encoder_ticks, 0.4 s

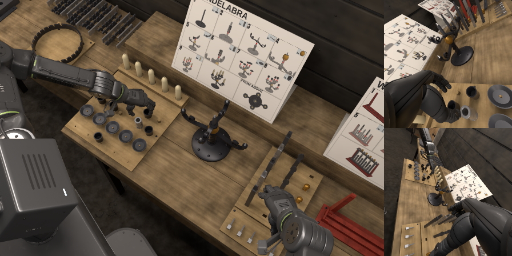R joints -41 118 44 110 130 -51 -35, 471 -225 325, 0 0 -100, 44 90 0, 81, tips 13 -10 103, 18 89 104, 3 89 105, -11 90 102, -24 88 86. L joints 87 85 -115 121 57 -30 26, 427 315 99, 1 0 -100, -90 44 -1, 46, tips 13 -10 104, 20 -68 106, 5 -69 105, -9 -34 55, -18 -33 50. Torso joints 786. Base. Camera 188 -290 1190, 28 37 -89, 80 -59 1
1584,3385,2554,3297,3522,1467,1655,81,13,-10,103,18,89,104,3,89,105,-11,90,102,-24,88,86,3033,3015,735,3425,2694,1706,2341,46,13,-10,104,20,-68,106,5,-69,105,-9,-34,55,-18,-33,50,786,0,0,2048

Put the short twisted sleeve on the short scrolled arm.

1584,3385,2554,3297,3522,1467,1655,81,13,-10,103,18,89,104,3,89,105,-11,90,102,-24,88,86,2980,3019,714,3405,2622,1766,2376,45,13,-10,104,19,-68,106,5,-69,105,-9,-34,56,-18,-33,50,786,0,0,2048
